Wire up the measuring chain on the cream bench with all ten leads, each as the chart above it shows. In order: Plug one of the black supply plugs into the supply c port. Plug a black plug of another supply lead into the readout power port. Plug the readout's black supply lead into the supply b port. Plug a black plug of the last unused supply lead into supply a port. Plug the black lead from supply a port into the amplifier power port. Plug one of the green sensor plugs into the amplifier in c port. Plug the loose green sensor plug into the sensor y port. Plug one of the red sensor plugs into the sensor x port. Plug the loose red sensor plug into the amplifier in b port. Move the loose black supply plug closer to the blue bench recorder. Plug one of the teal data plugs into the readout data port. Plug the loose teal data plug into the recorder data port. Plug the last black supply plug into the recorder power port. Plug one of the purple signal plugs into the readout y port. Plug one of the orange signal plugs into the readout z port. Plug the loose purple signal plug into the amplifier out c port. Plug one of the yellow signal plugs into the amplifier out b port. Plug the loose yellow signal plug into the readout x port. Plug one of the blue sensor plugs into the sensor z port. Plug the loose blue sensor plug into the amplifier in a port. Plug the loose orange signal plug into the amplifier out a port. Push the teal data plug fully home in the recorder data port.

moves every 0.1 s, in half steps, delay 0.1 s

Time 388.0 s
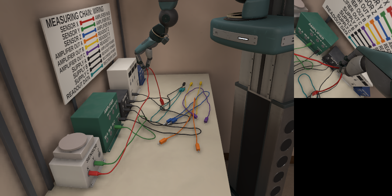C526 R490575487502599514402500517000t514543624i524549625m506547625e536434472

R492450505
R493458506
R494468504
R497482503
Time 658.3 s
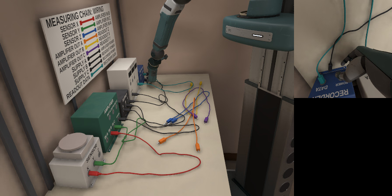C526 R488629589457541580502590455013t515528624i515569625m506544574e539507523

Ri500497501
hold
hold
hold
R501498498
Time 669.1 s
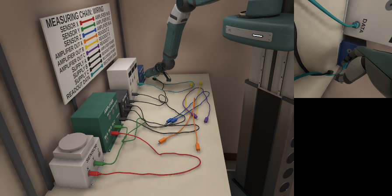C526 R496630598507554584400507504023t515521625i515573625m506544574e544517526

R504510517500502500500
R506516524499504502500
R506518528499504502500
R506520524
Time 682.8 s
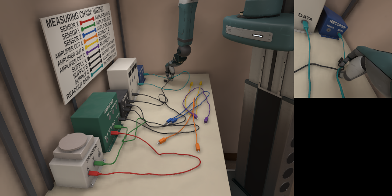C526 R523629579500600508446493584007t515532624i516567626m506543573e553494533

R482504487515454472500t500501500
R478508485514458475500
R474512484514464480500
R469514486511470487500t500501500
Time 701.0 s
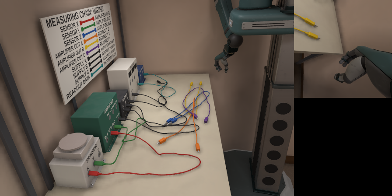C526 R606623580525596514449500586034t515522625i524571625m506571626e602500601

hold
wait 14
R471496503500488500500
R441490506500474500500
R411486509500464500500
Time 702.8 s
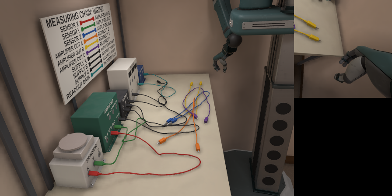C526 R600622580523596517441500581034t515522625i524571625m506571626e594498600

R392484509500460500500
R380484511500458500500
R371486511500460500500
R367492510498464501500
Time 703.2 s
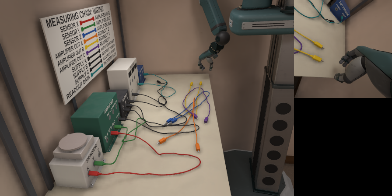C526 R575619583517596523419500559034t515522625i524571625m506571626e571486588

R367496510498468501500
R367498510501470502500
R367500510501474502500
R369504510499478503500
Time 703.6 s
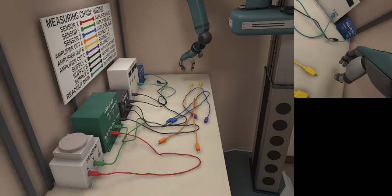C526 R546618587512596526408500540034t515522625i524571625m506571626e558480575

R371508509498480501500
R375514508500482500500
R383520507501484502500
R401526506501488502500
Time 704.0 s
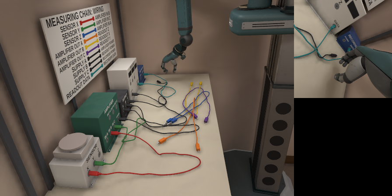C526 R519622589508596527404501526034t515522625i524571625m506571626e550482566

R421532504501492502500
R450534501
R475530500500498500500
R489518499
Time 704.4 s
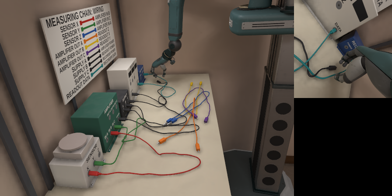C526 R507628590507596527403501522034t515522625i524571625m506571626e546490564

hold
R499500498501500502500
hold
hold
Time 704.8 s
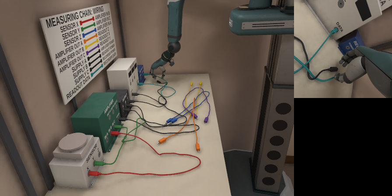C526 R506629590506596528402500522034t515522625i524571625m506571626e546491564

R497510499t500498500i500502500m500502500
R495520497
R493528498500498500500
R495530497
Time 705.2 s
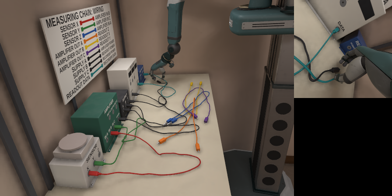C526 R505633590506596528402500521037t515521625i524573625m506573626e545495564

R497526499
R500520500
hold
R502504499
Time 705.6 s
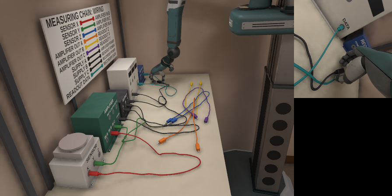C526 R505637589506596528402500521037t515521625i523573625m506573626e545499564

Rt501507500i500495501m500493500
R502504499t501513500i500489501m500487500
Rt500513500i500488500m500487500
Rt500501499i501491499m500499499
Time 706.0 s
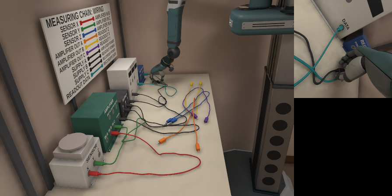C526 R505637589505596528402499521019t515530625i523566626m507563626e544499564

Rt501515495i499490497m499492496
Rt503529488i498485494m499485493
Rt504537483i497482493m499481492
Rt503525488i499490496m499485494
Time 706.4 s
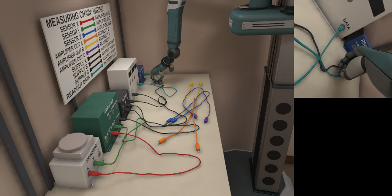C526 R505637589506596528402500521000t516541622i522554623m506559624e544499564

Rt503526487i499490496m499485493
Rt503528485i498488495m499483492
hold
R500500500t502525487i498489496m500485493
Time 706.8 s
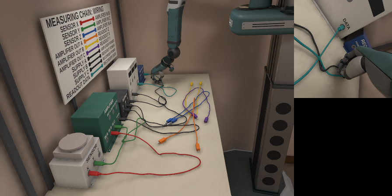C526 R505637589506596528402500521000t517544621i522552622m503556624e545499564

hold
Rt502523488i498491496m502486493
hold
Rt502524488
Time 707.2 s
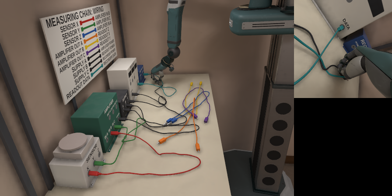C526 R505637589506596528402500521000t517544621i523552623m505556624e545499564

Rt501521490i498493497m500488495
Rt500506497i500502500m500497498
Rt498487502i501512502m500508501
Rt498481503i501515502m500512501
